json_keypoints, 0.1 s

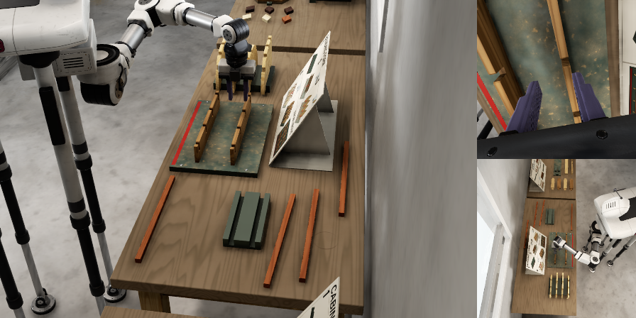R 652 30 135, 1 0 -100, 94 -34 0, 38. Base. Camera 371 -1663 1125, 13 80 -58, 98 -18 -3
{"arm": {"points": [650.8, 29.1, 255.1, 624.4, 39.5, 134.9, 678.6, 19.7, 135.2]}, "base": [0.0, 0.0, 0.000]}

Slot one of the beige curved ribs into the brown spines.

{"arm": {"points": [651.8, 80.0, 267.9, 624.9, 90.8, 147.9, 679.2, 70.9, 147.9]}}
